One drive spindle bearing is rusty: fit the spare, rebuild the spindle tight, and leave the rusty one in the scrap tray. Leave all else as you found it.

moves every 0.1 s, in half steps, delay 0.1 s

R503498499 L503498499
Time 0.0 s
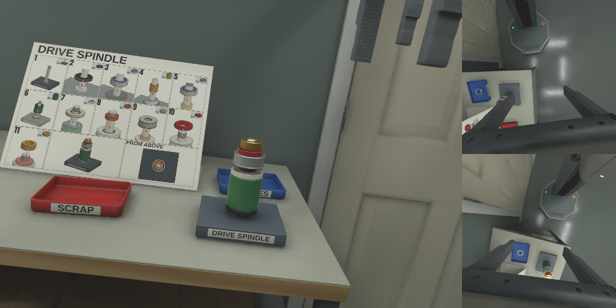C515 R571485430500600500513500401128e617386494 L544496351500600500513500401128e571439271

B501504495
B504513481
B509525463
B514535448
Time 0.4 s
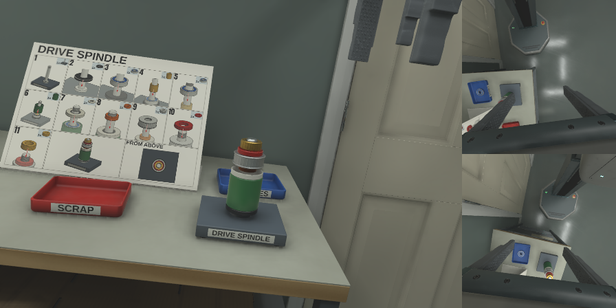C515 R573485431500600499507499400128e622386491 L541495353500600500508500400128e565439272

B517542438
B518545433
B517544435
B515538444
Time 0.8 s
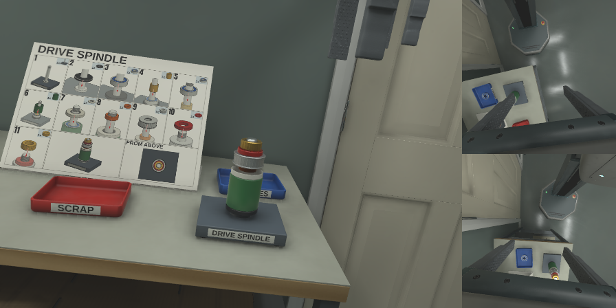C515 R577485428501600500489500401128e637386480 L532496357500600500489500401128e541440274

B511528458
B506515476
B502506489
B501505489
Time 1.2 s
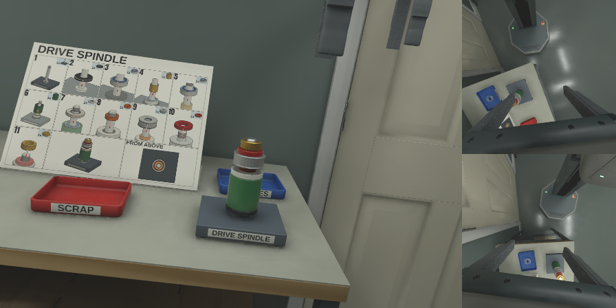C515 R579485427500600500481500402128e644386474 L528496361500600500481500402128e530439277

B502510478
B504515465
B506521454
B507526444
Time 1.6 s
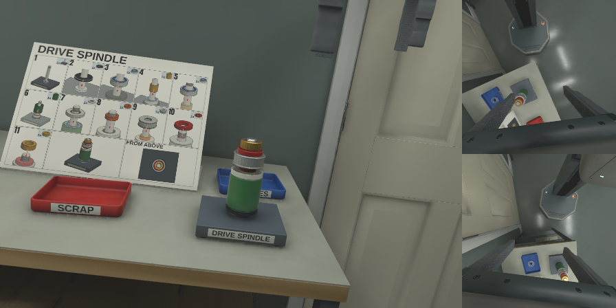C515 R584485430500600500472500404128e652386469 L528495368500600500472500404128e521439284

B508530435
B509532428
B510534423
B511535420
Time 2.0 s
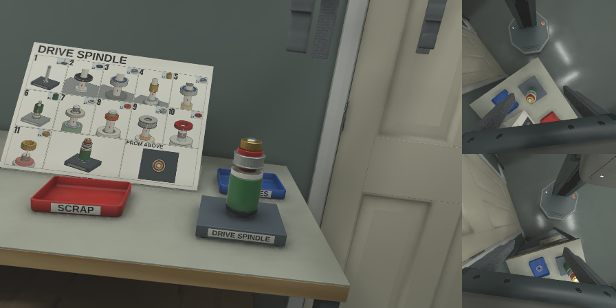C515 R595485431500600500453500412128e670386456 L527496382500600500453500412128e504439301

B511535419
B511535420
B510534423
B510532428
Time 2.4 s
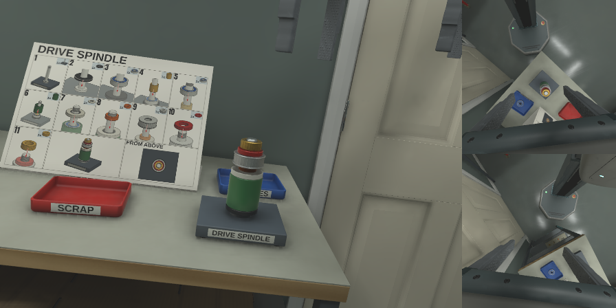C515 R607485431500600500434500425128e686386438 L530496399500600500434500425128e489439325

B509528435
B507524444
B505520454
B504516465
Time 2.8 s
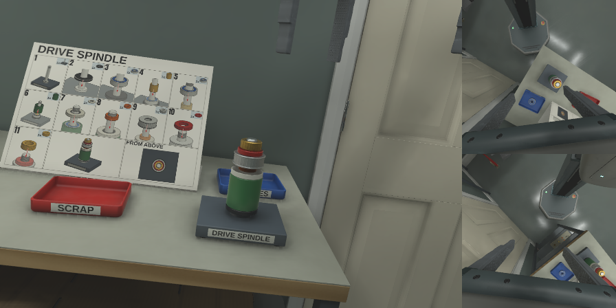C515 R616485429500600500422500437128e695386423 L534496410500600500422500437128e482439344

B503510477
B501504490
hold
hold
